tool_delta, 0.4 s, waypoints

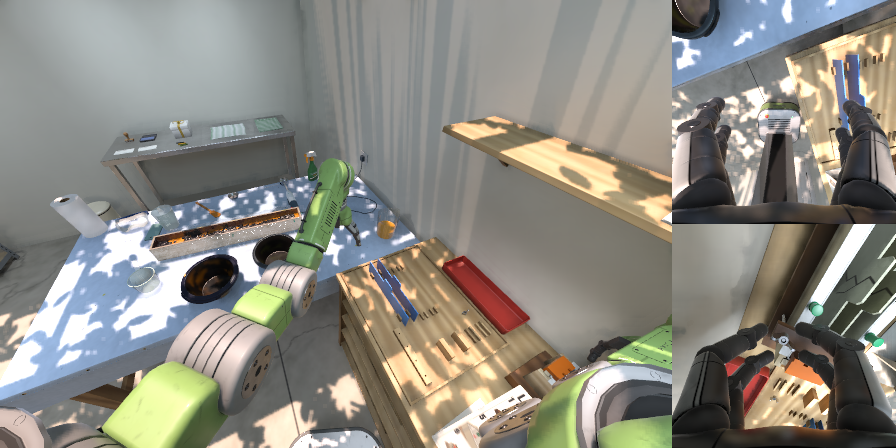R 708 694 168, -1 100 0, -62 0 -78, 29, tips 19 -25 146, 18 21 147, -18 25 146, -18 -20 146. L 0 563 519, 0 100 0, 100 0 6, 126, tips 18 74 147, 18 -74 147, -18 -74 147, -18 74 147. Base. Camera 849, 0 69 73, 100 0 0

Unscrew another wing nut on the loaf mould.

R500501500500500501497t500503501i500500500m500496501r500500500 L500500500500500500500 B500500500
